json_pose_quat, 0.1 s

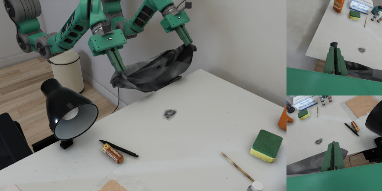R 640 -164 904, 74 -6 -67, -7 -100 0, 5. L 641 170 905, 74 5 -67, 7 -100 0, 5. Base. Camera 1179 -544 1290, -61 53 -58, 65 76 0
{"right": {"position": [0.640, -0.164, 0.904], "rotation": [0.016, 0.913, -0.033, 0.406], "gripper": 0.005}, "left": {"position": [0.641, 0.170, 0.905], "rotation": [0.014, -0.913, -0.031, -0.406], "gripper": 0.005}, "base": [0.000, 0.000, 0.000]}

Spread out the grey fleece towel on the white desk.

{"right": {"position": [0.685, -0.164, 0.869], "rotation": [0.015, 0.912, -0.033, 0.408], "gripper": 0.000}, "left": {"position": [0.686, 0.171, 0.872], "rotation": [0.014, -0.912, -0.031, -0.408], "gripper": 0.007}}
